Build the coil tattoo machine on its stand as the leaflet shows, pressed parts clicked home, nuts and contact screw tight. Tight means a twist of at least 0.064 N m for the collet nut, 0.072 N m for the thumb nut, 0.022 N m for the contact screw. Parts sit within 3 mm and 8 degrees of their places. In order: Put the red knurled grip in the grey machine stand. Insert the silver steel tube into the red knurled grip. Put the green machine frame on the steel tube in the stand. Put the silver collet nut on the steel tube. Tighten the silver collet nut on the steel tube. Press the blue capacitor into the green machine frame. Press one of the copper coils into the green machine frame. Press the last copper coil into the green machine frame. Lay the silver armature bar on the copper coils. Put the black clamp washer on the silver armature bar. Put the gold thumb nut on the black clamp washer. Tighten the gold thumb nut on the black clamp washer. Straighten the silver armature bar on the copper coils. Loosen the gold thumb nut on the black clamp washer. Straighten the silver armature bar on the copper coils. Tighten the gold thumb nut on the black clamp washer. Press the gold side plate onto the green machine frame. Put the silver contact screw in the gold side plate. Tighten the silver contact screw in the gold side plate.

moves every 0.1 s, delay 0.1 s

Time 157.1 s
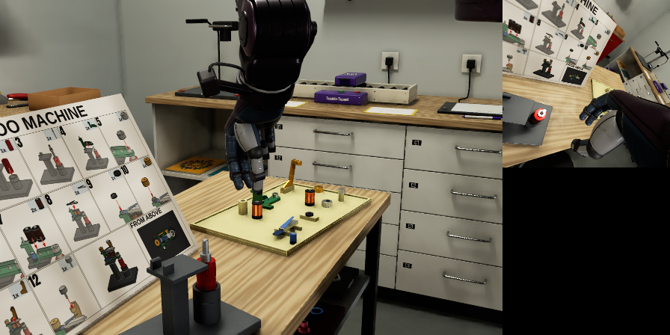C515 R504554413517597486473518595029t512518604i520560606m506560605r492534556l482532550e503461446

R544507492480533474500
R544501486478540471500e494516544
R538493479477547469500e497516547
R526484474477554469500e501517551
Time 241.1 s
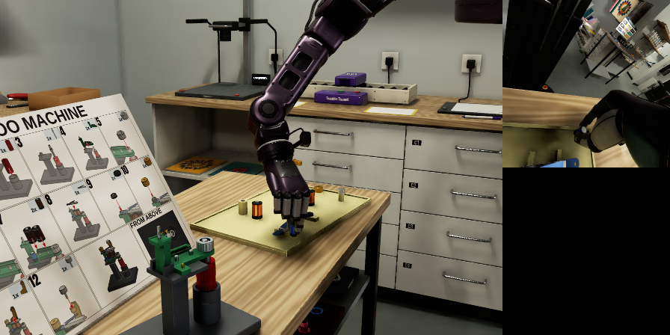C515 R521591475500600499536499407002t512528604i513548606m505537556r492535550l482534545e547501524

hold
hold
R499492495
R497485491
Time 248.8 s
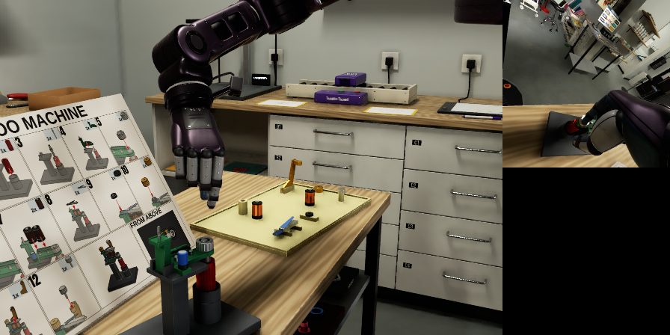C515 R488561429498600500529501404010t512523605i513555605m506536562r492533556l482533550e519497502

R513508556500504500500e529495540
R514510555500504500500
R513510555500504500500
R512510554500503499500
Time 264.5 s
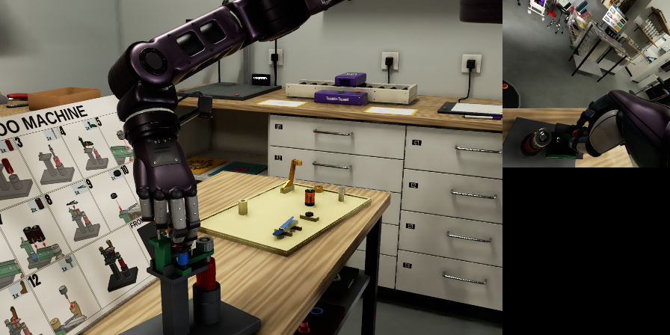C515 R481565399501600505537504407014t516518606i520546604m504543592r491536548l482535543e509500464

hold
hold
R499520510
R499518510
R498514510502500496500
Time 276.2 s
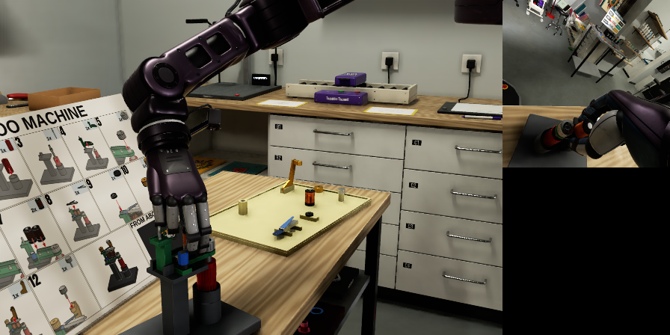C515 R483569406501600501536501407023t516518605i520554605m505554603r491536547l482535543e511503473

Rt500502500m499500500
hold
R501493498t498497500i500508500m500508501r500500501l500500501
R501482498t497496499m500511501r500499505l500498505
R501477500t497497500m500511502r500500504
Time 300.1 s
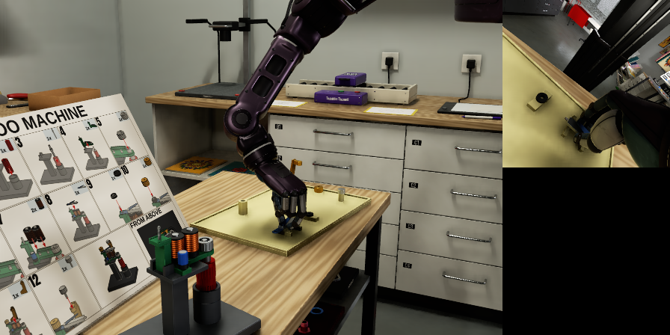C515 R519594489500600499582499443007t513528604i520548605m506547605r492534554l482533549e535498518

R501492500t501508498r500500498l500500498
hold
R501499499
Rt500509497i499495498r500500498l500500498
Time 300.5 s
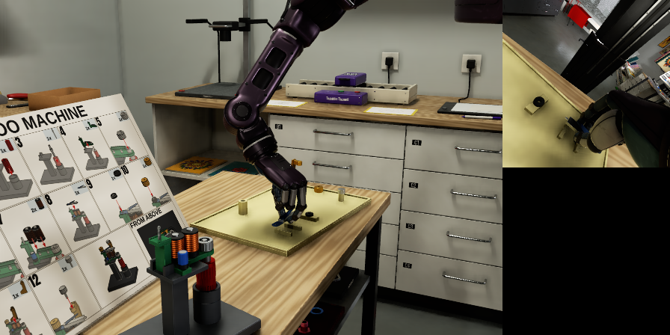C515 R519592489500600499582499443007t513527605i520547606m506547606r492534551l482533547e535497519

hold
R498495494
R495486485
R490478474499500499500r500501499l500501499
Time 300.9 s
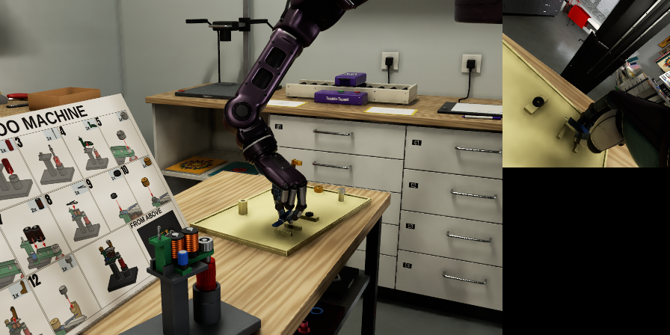C515 R519590488501600499582499443007t513527604i520547605m506547606r492534550l482533545e534496519

R486474463499501498500
R483473457498502498500
R481473455e481493485
R481473453498502498500t501510498r499501499l500501499e478493482
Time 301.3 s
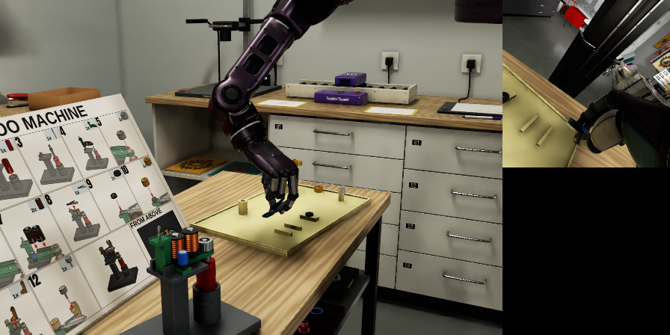C515 R513580473502600497581496441007t513527604i520547605m506547606r492535549l482534544e528493515

R480474451498502498500e478495478
R480475450498502498500e478497476
R479476451498502499500e478496473
R478477453498502499500
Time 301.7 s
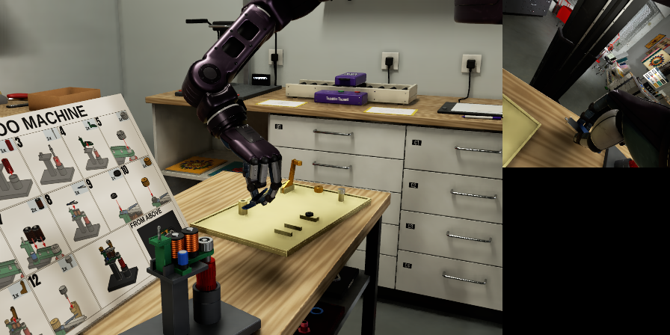C515 R504570454505600495579493440007t513527605i520547605m506547606r491536548l482535543e518491505

R479477454498502499500
R480479453498502499500
R481480451498502498500
R481481450498502499500e483496460
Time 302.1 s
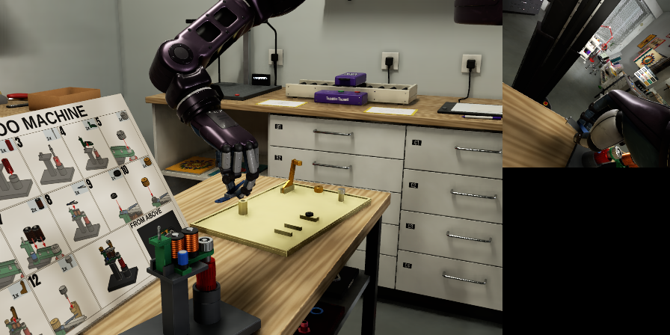C515 R495561435507599492578490438007t513527605i520547605m506547606r491536548l482535543e511491492

R482482449498502499500e485495457
R482486452499502499500
R482490456499502499500
R485495464499502500500
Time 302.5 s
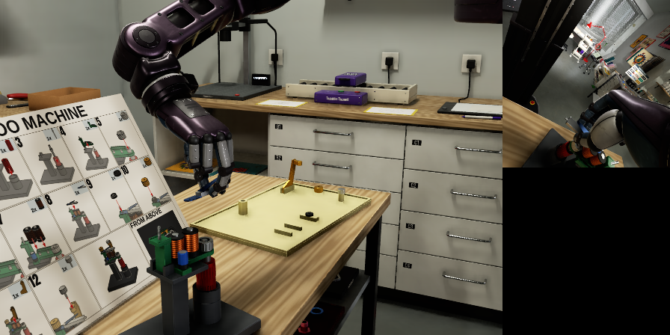C515 R487555415509599490576487436007t513527605i520547605m506547606r491536548l482535543e505490473

R490499475499502500500
R494504484499501500500t502510497i499496499m499495497
R495509488
R497510491
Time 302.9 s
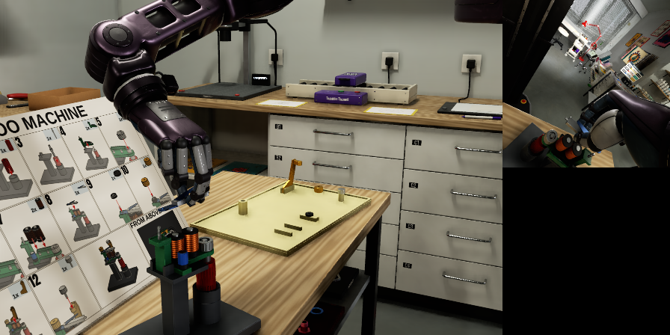C515 R483555406510599488574485435007t513527605i520547606m505546606r491536548l482535543e505492462

hold
hold
hold
hold
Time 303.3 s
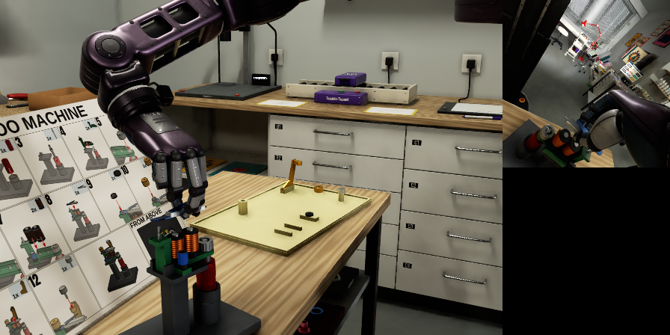C515 R482557404510599488574485435007t514528605i520548606m505546605r491536548l482535543e506493460

hold
R502502500504496500500
R503504500507491499500e499488471
R502503499507492499500e498485471
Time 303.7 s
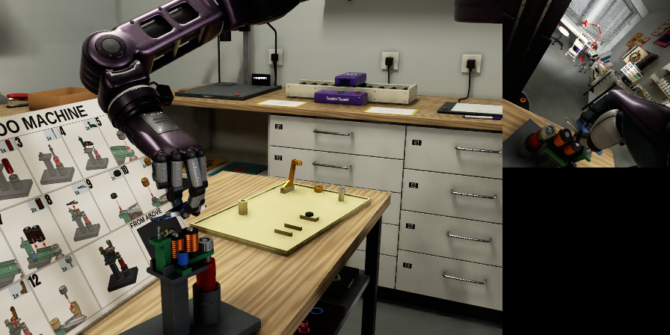C515 R482558405510599492577487437007t514528605i520548606m505546605r491536548l482535543e506492455

R499499499e499490484
R501500500501499501500t500509497m500496499
R501502502
R502504501
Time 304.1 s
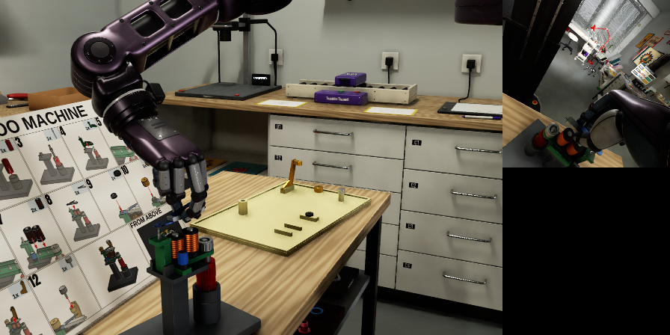C515 R482558405510599497580490441007t514528605i520548606m505547606r491536548l482535543e505489451

R502503499
R502502498
hold
hold
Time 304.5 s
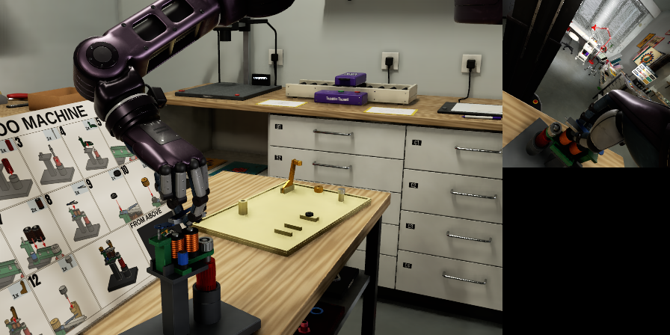C515 R482560405510599497580490441007t514528605i520548606m505546606r491536548l482535543e506490451

hold
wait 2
R502499500t499509498
hold
hold
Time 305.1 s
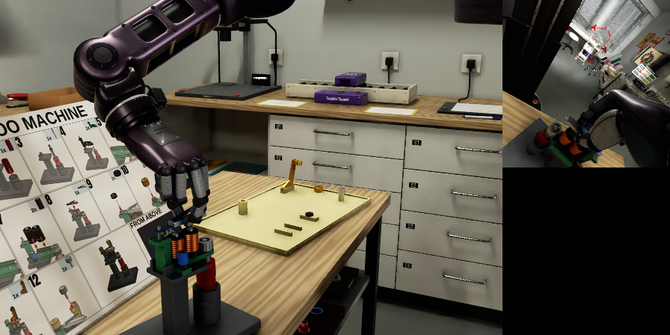C515 R482560405510599497580490441007t514527605i520548606m505546606r491536548l482535543e506490451

hold
R502501499
R502503499
R502505499
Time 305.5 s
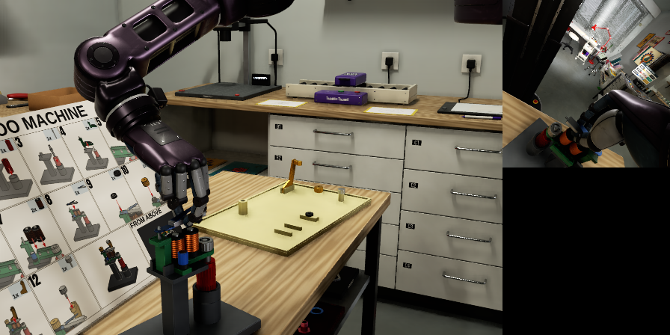C515 R482560405510599497580490441007t513527605i520547606m505546606r491536548l482535543e506490451

R502505499
R502504499
R501504499
Re502500493
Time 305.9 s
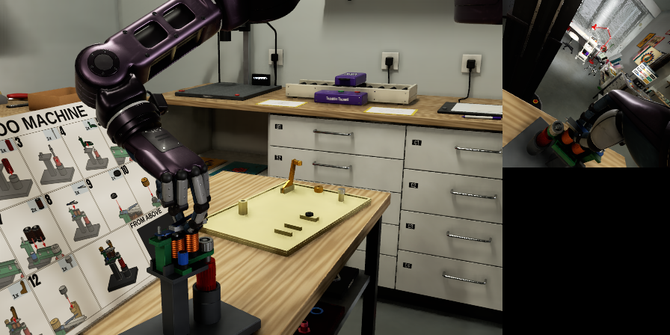C515 R483562405510599497580490441007t513527605i520547606m505546606r491536548l482535543e507492449

hold
hold
hold
Rt499507498i500496499m500498499
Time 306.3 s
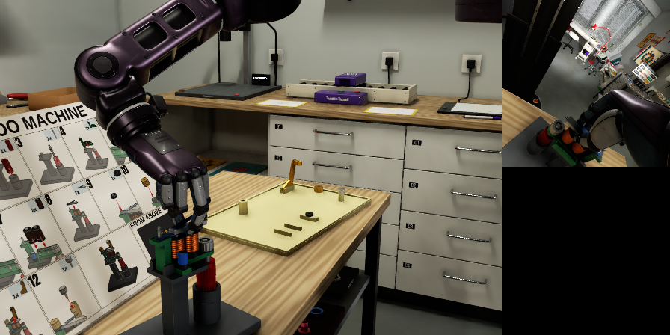C515 R482562405510599497580490441007t514527605i520548606m505546606r491536548l482535543e507492448

Rt500502499i500499499m500499499
Rt500499500i500501500m500501500
Rt500496500i500503500m500503500
Rt500494500i500505500m500505500
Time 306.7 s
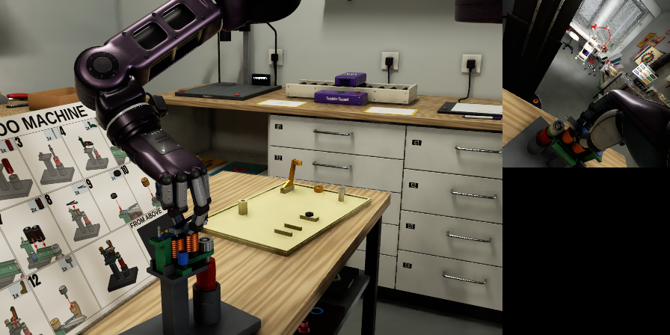C515 R482562405510599497580490441009t514527605i520549606m506547606r491536548l482535543e507492448

Rt499495500i500506499m500507499r500499503l500500501
Rt499495500i500503499m500505499l500499505
Rm500502500
Rt499500500i500499500r500500502l500499502
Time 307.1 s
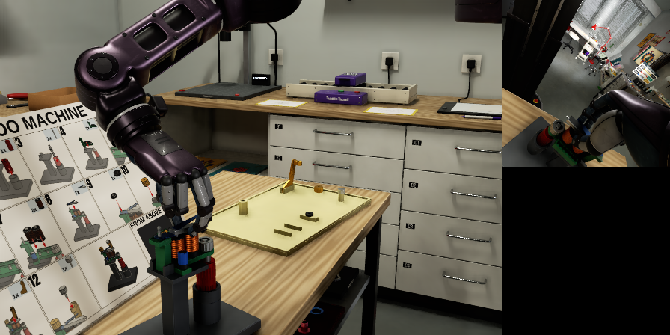C515 R482563405510599497580490441019t513522605i520554605m506554605r491535551l482534546e507492448

Rt500503500l500500501
Rt500504500r500500502l500500501
hold
Rr500500502
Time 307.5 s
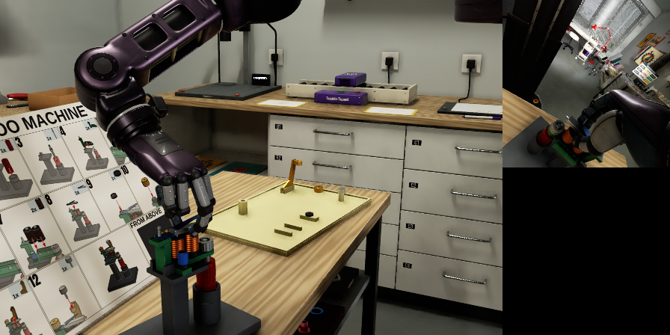C515 R482563405510599497580490441016t513524605i520553605m506553606r491534553l481533548e507492448

Rt500502500l501500501
R501494500r500500502
R500484501
R500479502t500493500i500507500m500507500
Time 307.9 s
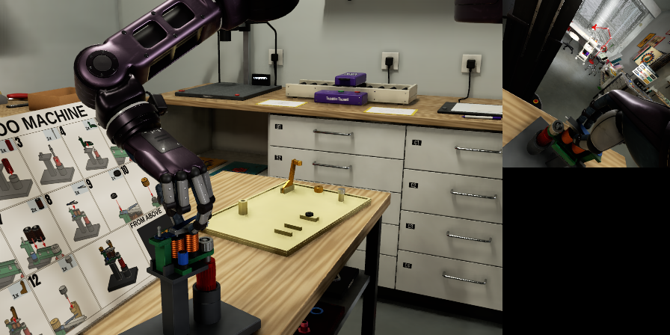C515 R482560405510599497580490441015t513526605i520553605m506553606r491534555l482533549e506489450

R502483504500499500500r500499501l500499501
R507489511500496500500
R513493522500491500500
R518496533500487500500i500501500
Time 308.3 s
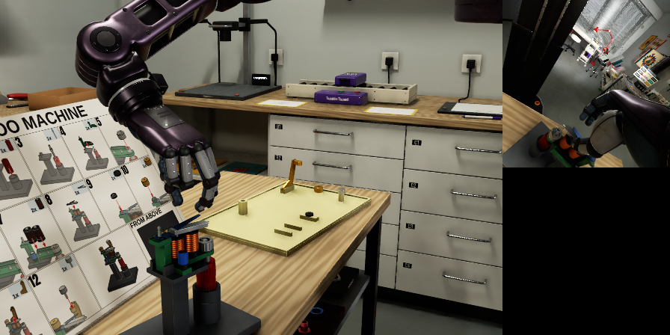C515 R484555410510599498583490446029t513519605i520560605m506560606r491534556l482532550e503484459

R521502541500483501500
R523507545500481501500
R525511546500480501500
R525513546500480501500
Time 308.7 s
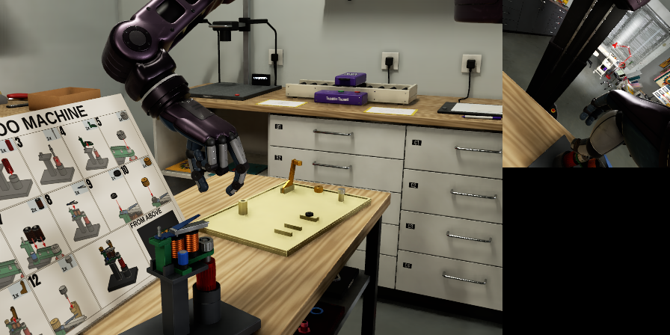C515 R493557427509600499594492468029t513518605i520560605m506560606r491534556l482532550e503481474

R523512545500480501500e504496527
R521511543501480501500e504495523
R521511541501480501500e505496522
R521512540500480501500e506498522
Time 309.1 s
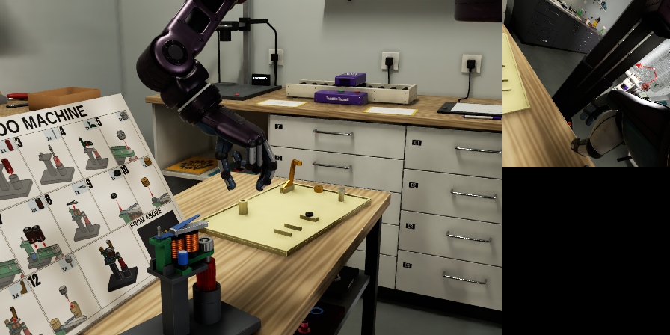C515 R501562446506600502600494495029t513518605i520560605m506560606r491534556l482532550e505480485

R521512542500480501500e507498523
R521513543500480501500e508499523
R521514542500481501500e509499522
R522515542500481500500e510499522
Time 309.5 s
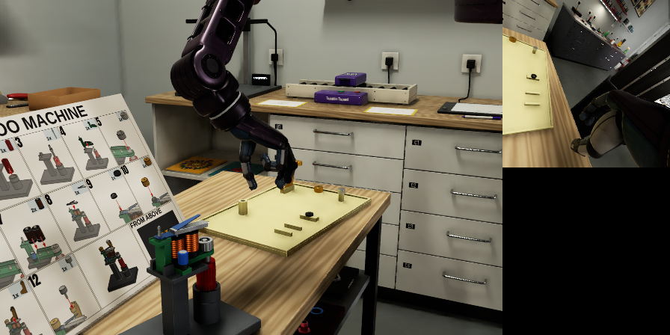C515 R509568463504600502597496523029t513518605i520560605m506560606r491534556l482532550e509479494

R523515544500480500500e511500523
R524516544499480501500e512501523
R523516543499480501500e513501522
R523516542499481501500
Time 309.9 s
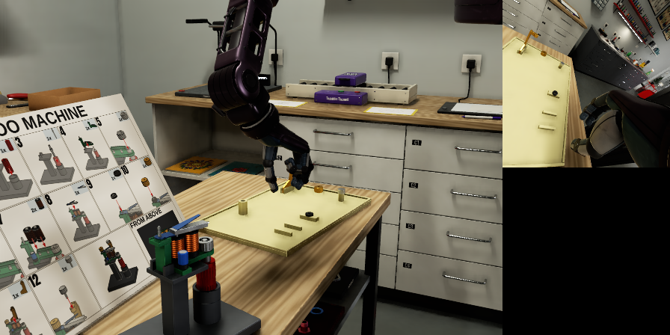C515 R518574481502600501587497549029t513518605i520560605m506560606r491534556l482532550e514479503

R522517541500481501500e519509525
R522519540500481501500e521512525
R520522539499481501500e523515524
R517522534499484500500e520514518
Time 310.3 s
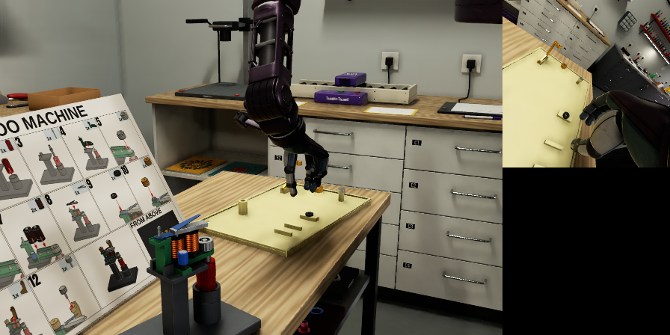C515 R527582498501600500570499571029t513518605i520560605m506560606r491534556l482532550e522484513

R512519525500489500500e516513512
R507513515e511509507
R503506505500498501500
hold
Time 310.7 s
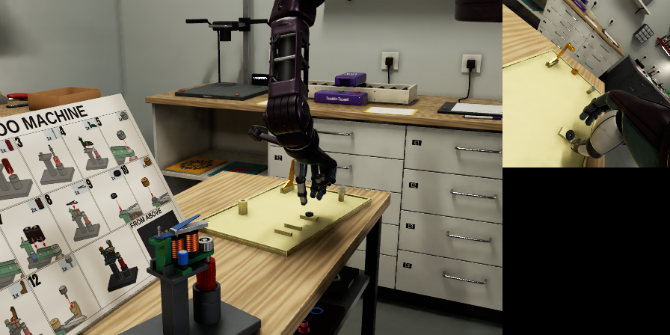C515 R530588505501600500563499578029t513518605i520560605m506560606r491534556l482532550e527487516

hold
R501499499
R501500499
R501505499
R500511499e501511498
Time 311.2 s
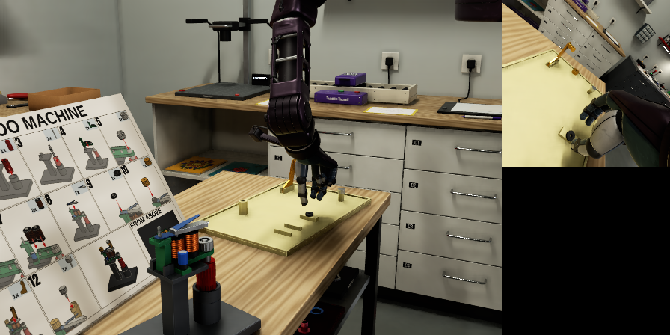C515 R530589505501600500563500578029t513518605i520560605m506560606r491534556l482532550e527488516

R500514498e503515497
R500514498e503514497
R501511498e502511496
R501509498
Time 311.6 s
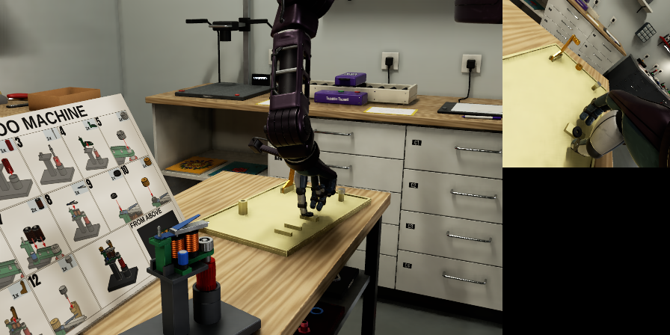C515 R530595505501600500563499578029t513518605i520560605m506560606r491534556l482532550e528493515

hold
hold
R500500499501500500500
Rt500506500i500489500m500494500
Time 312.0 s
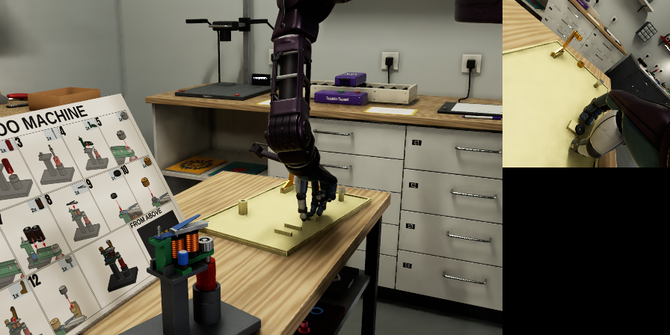C515 R530596505501600500563499578029t513518605i520560605m506560606r491534556l482532550e527494514

hold
Rt500506500i500494500m500494500
Rt500505500i500497500m500494500
Rt500502499m500499499
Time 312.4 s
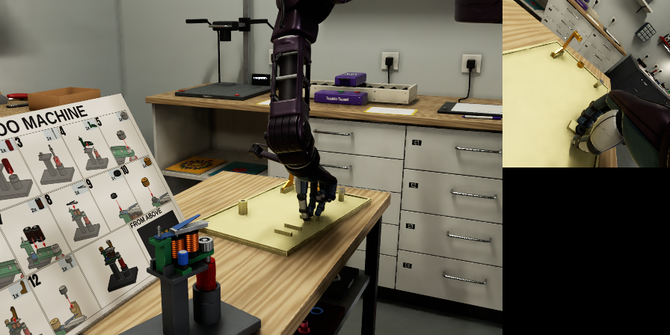C515 R530596505501600501563499578015t513525605i520552606m506553606r491534556l482532550e527495514

Rt500506499i499495499m500497499r500500499l500501499
Rt500508497i499493498m500496498r500500497l501500498
Ri499494498
R500498499t501506498i499494498l501500498
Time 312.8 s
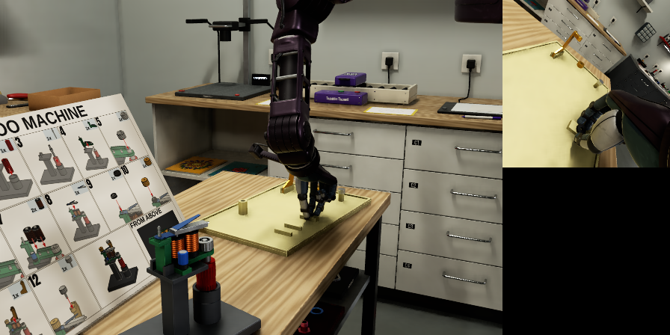C515 R530596505501600501563499578010t512528604i520550606m506551605r491534554l482533549e527494514

R500494499t502503500m499499500r500500498l500500498
R500491500i499495499r500500498l500500498
R500489500i499496499
R500490499i499497500r500501499l500501499
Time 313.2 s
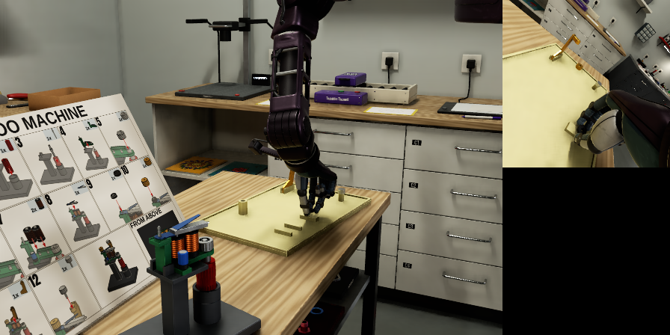C515 R530593505501600501563499578010t512527604i520549606m505550605r491533552l482533547e528492515

Rr500501499
hold
hold
hold
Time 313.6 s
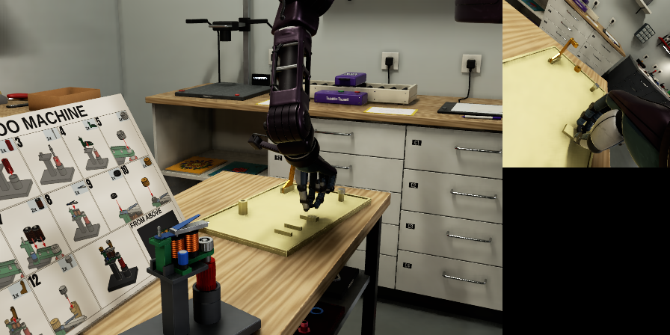C515 R530592505501600501563499578010t513527605i520549606m505550605r491534551l482534546e528491516

Rt501502499i500497498
Rm501500500r500500501l500500501
R500500499t501501500i500498499
Rt501504499i499497499
hold
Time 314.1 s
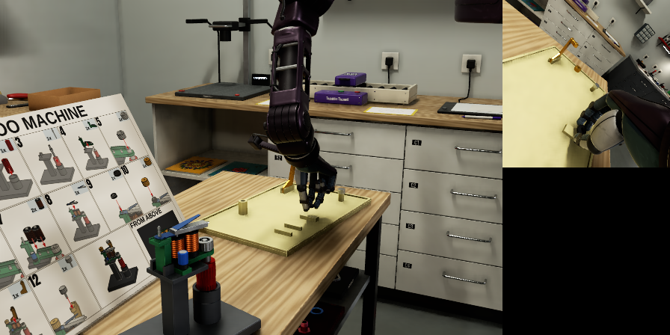C515 R530592505501600501563499578011t513526605i520549605m506550605r492534552l482534547e528491516

Rt501505499m500499500
Rr500500499l501500499
R500498498500501500500
R496491490500504500500t501505499i500496499m499498499
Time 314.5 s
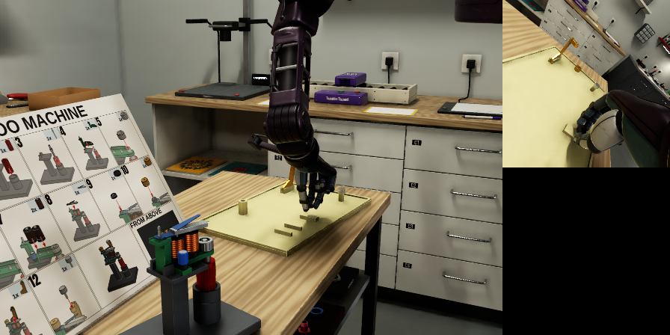C515 R530592505501600501563499578010t513527604i520549605m506550605r492534551l482534547e528491516

R492483481500508500500r500501499
R487480473500514500500
R484481469500517500500
R484483467500519500500
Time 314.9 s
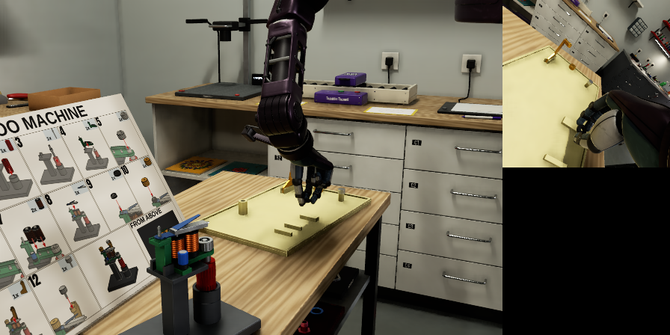C515 R526585497501600501573499568009t513527605i521549606m505550605r492535550l482534546e525489514

R484485466500520500500t500506499l500500499
R484486466500520499500r500500499e484493483
R483486465500519500500t500504499m501499500e482491481
R483486464500519500500e485493483
